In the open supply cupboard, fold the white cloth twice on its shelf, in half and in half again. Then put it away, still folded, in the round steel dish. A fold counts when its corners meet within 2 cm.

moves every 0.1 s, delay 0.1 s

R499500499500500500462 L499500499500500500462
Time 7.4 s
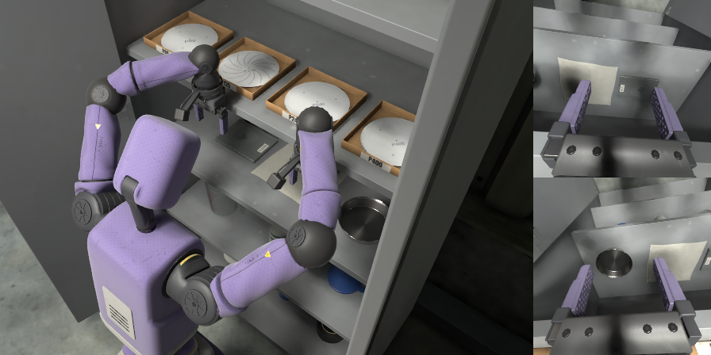C549 R522704419500600500423500563068e517674365 L468708474500600500423500563068e415673458

R495513502502504499500 L494509496501504500500
R490533508506510498500e511513497 L488522491503511499500e483512512
R488544511509514497500e517521497 L484532489505516499500
R487547512510515497500e516521499 L486537493506518499500
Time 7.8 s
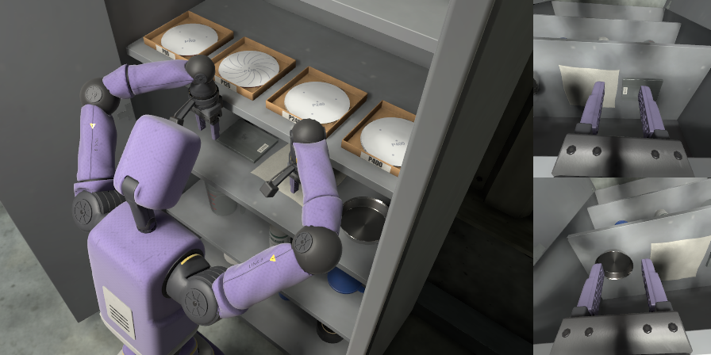C549 R520714422503600506429498571035e520676364 L465715472501600504430498571032e411675460

R488548512511515498500e511517500 L490536497506519500500
R490548511511515499500e508513502 L494536501507519500500
R491548511512515500500 L496537504508519500500
R491548512514514501500 L496537505509519499500
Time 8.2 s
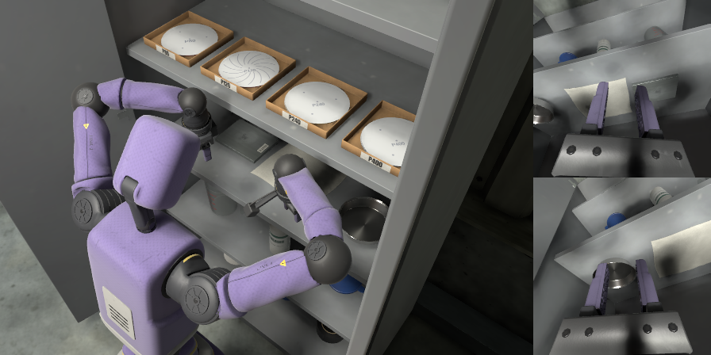C549 R516736427509598520447488584030e525684363 L462732472504599514453490588030e403681464

R491547513515516502500e511523511 L498536505508519498500
R491546515515518503500e511526516 L500536505507519497500e497522511
R492543519515521505500 L503536507505518496500e497527512
R492537522513525506500 L506535510502518496500e499524510
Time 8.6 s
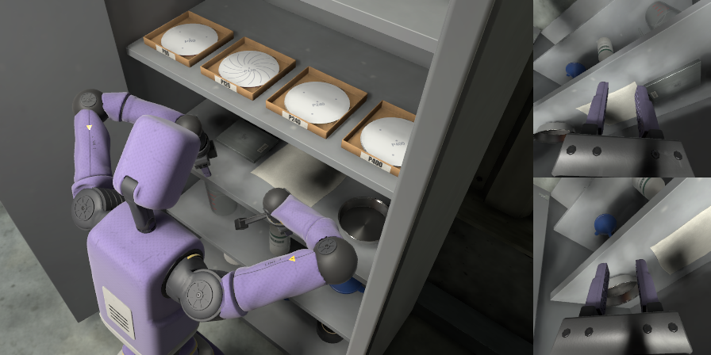C549 R512757434514592537471468590030e529692368 L462749474513596523480480596030e401689469

R491530525509528506500 L510532513500517496500e503524509
R491524527506529506500 L513529516500515496500e505526509
R491519527504530506500 L515527520500514496500e509521507
R491516527502530506500 L516525521500513496500
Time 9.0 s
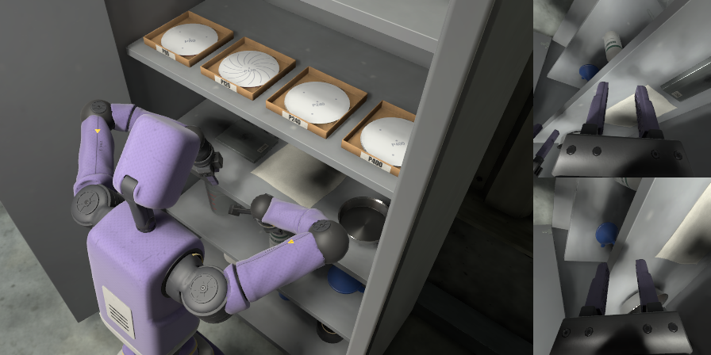C549 R509770446523589540513457589030e528701384 L467763481524595518504480598030e401700473

R493511520501522505500 L512517516501509497500
R497504508 L505506507
L501499500
R500499498501500500500
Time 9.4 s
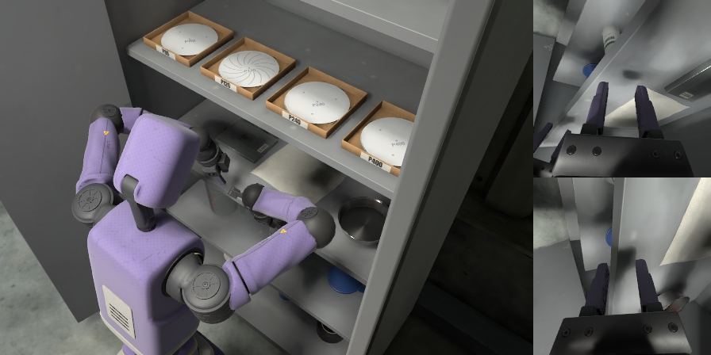C549 R507774453527590534538458582030e524707395 L471770487529594516514480597030e405705474

hold
hold
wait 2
R500499498 L500498497
hold
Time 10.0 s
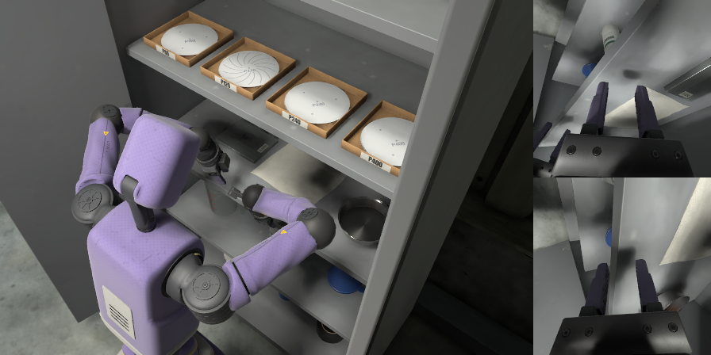C549 R507774453527590535538457582030e524707395 L471769487529594516514480597030e405705474

R500499498
hold
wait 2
R500498499
Re500503500 Le501503500
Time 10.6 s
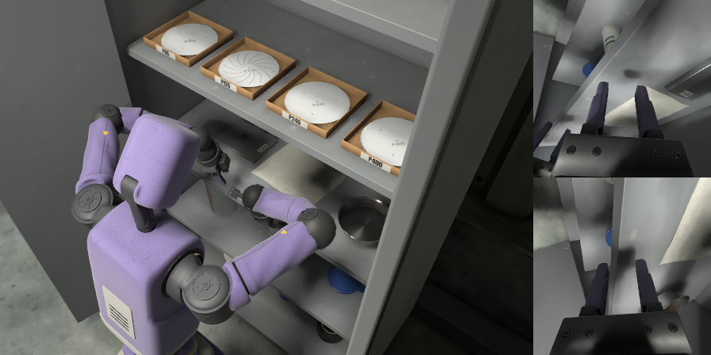C549 R507774453527590535538457582030e524707395 L471769487529594516514480597030e405705474

Re501505500 L500498498e501507501
Re502506499 Le501509501
Re502507499 Le500509501
Re502508499 Le500510501
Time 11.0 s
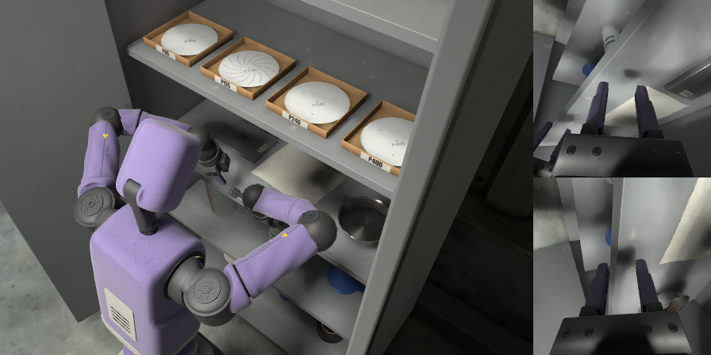C549 R507774453527590535538457582030e524708395 L471769486529594516514480597030e404707474

Re502508499 Le500510501
Re502508499 Le500511501
Re502509499 Le500511501
Re502510499 Le501511501
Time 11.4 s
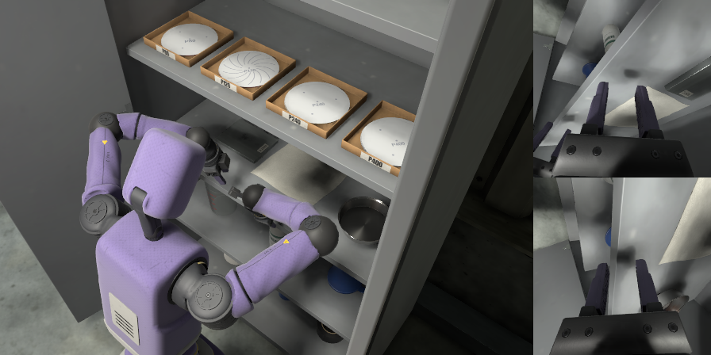C549 R507773453527590535538457582030e525711394 L471769486529594516514479597030e403711474

Re502510499 Le501512501
Re501510499 Le501513501
Re502512499 Le501515501
Re502513499 Le501516501
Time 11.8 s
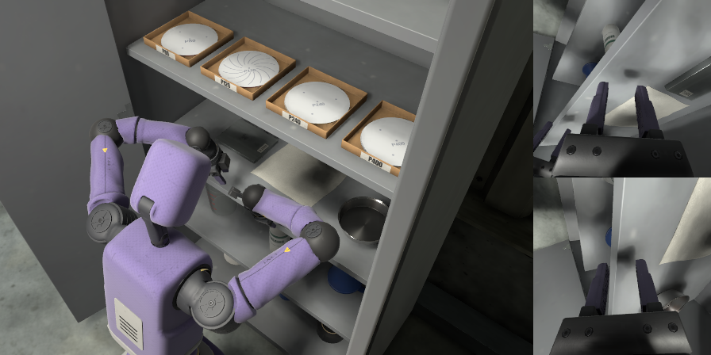C549 R507773453527590535538457582030e526715393 L471769486529594516514479597030e402716474

Re501512500 L500500499e502514501
R500500499 L500500499499500500500e503511502
Re501507501 Le503506502
L499501498
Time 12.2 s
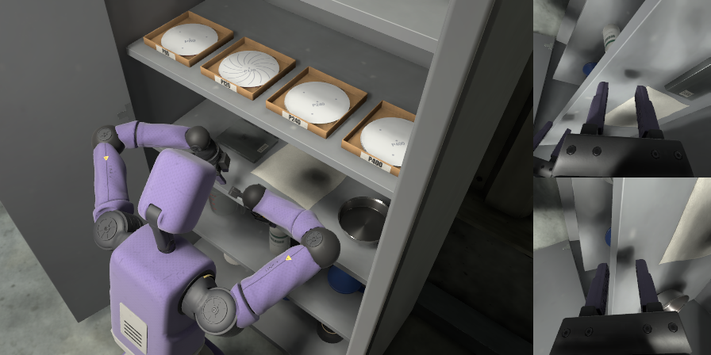C549 R507773453527590535538457582030e527719392 L471769487529594515514480597030e401722475

hold
L500500499
hold
hold
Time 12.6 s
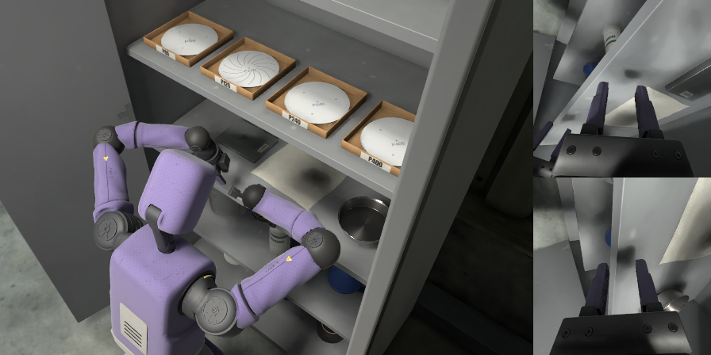C549 R507773453527590535538457582030e527720392 L471769486529594515514480597030e401723475

hold
R504500502499505505500 L511500501498502500500
R508500506497511510500 L522500504495504499500
R510500508497512511500 L526500506493505499500
R509499508498512511500 L525500507494505499500
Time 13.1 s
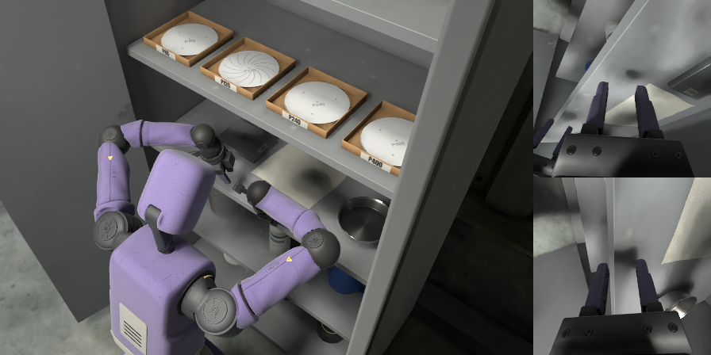C549 R509774454523593530548462579030e527721393 L476769488530595510517484597030e406723476

R510499508499512512500 L525501507494504499500
R511499508499511512500 L524501507494504499500
R511500509499511512500 L524502508495504499500
R511500511500511512500 L523503510496503499500
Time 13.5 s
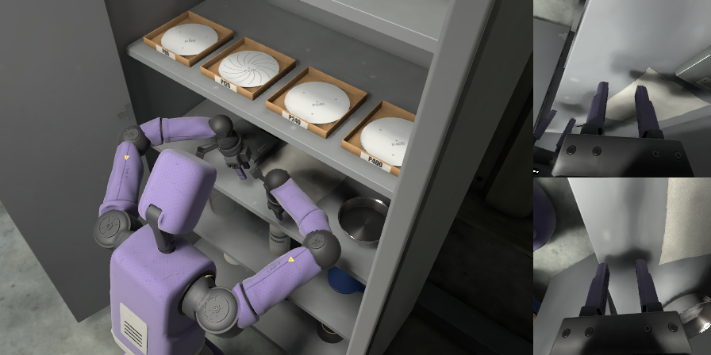C549 R514774458510596524567475570030e528724394 L487770491531595498524494597030e418725477

R513499512501511512500 L522505512497502499500
R515499513501511512500 L520506513498502499500
R517500517502511512500 L517508514
R519500520503510512500 L513510513
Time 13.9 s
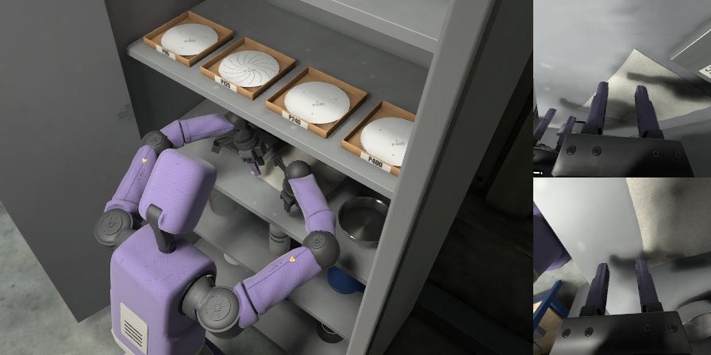C549 R520774464496597524581489557030e528728397 L497772497531595492528499596030e432729475

R520502522503507508500 L507510508500500500500
R519505523502504504500 L503509502
R515508519501503502500 L500508500
R507513509 L498508499
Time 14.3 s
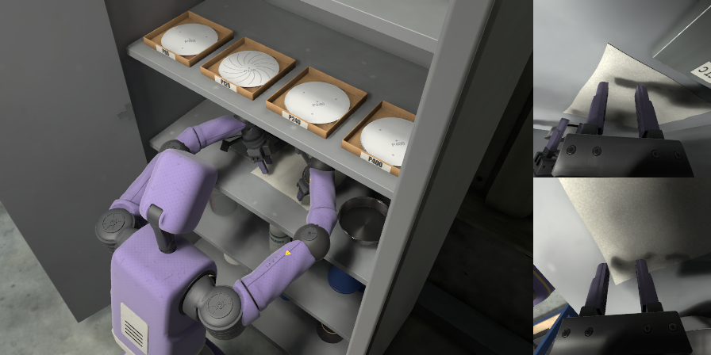C549 R529775475485595528588500547030e522733406 L502777502531595491528500596030e441733472

R501513502 L498506497
R499507498
hold
L498501497
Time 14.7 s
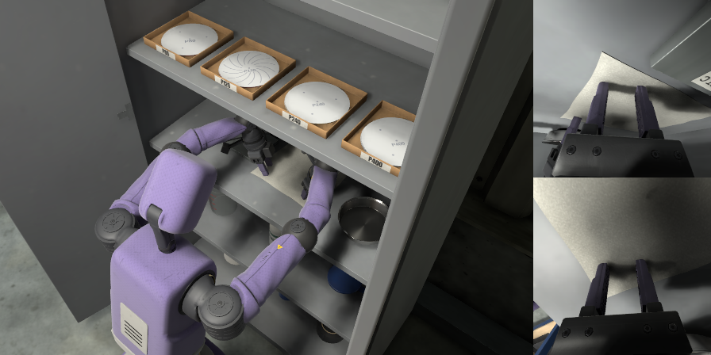C549 R532779478485595528589500546030e518736411 L502779502531595491528500596030e441735472

R498501497500500500500
hold
hold
R495501492 L494501492
